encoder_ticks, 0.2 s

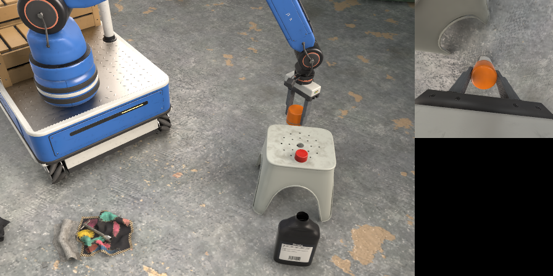R joints -55 64 85 0 32 -35, 744 603 140, 0 -1 -100, -100 0 0, 66. Camera 1515 -403 1130, -59 45 -67, 60 80 0
1423,2777,3013,2046,2408,1648,66

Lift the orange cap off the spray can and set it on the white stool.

1424,2787,3006,2047,2405,1647,62
